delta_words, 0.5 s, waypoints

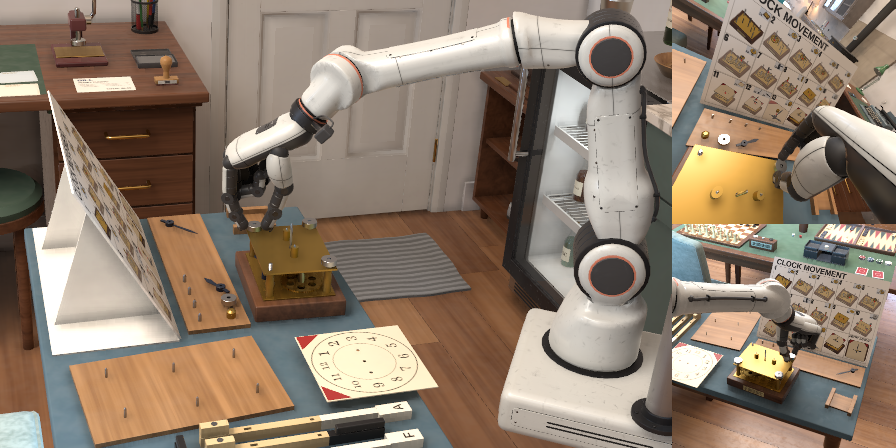R -84 809 1610, 1 100 -1, -99 1 10, 7, tips 17 46 176, 23 86 178, 9 62 92, -14 58 82, -31 58 73. Base. Camera 913, 3 45 89, 100 -7 0

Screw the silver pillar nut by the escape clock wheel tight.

R down 1 away 1 cw 14 close 7t508522494i503478493m500502498r499503497l500501499 B500500500
